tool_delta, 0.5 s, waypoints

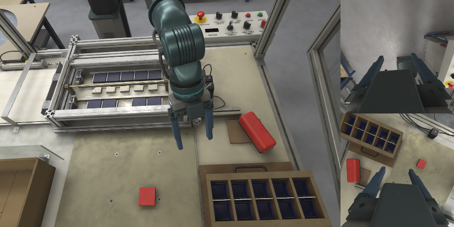R 36 462 201, 12 93 -35, -95 0 -32, 68. L 515 478 1437, 0 100 0, 2 0 -100, 80. Camera 704, -5 86 51, 100 5 0

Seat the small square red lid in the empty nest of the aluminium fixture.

R539671506485511533500 L500500500500500500500
